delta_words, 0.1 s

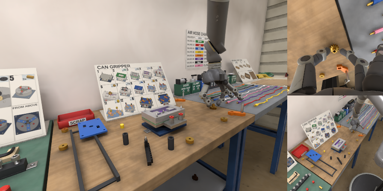R 360 204 659, 5 100 1, 99 -5 11, 30, tips 0 -28 176, 30 124 157, 0 25 178, -30 124 157. Base. Camera 241, -1 22 98, 100 6 0

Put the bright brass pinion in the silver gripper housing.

R down 2 near 1 tipaway 0 open 1t500499500i500500500m500500500r500500500
